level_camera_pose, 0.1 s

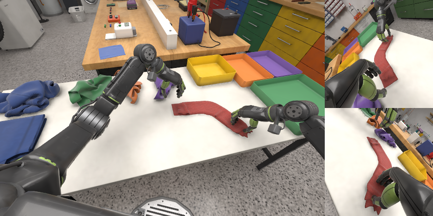R 348 523 344, 0 100 1, -64 -1 77, 38, tips 15 20 124, 21 73 125, 4 74 125, -12 74 122, -28 76 109. L 44 436 454, 0 100 0, -100 0 -10, 45, tips 15 -17 125, 21 -76 125, 4 -77 125, -13 -78 122, -27 -80 109. Base. Head 11 49. Camera 547, 0 76 65, 100 0 0
R587631336500600501436499577038t500500500i500500500m500500500r500500500l500500500 L511609364500600500400500490045t500500500i500500500m500500500r500500500l500500500 B500500500 E500500

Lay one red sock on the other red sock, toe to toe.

Ll500499500
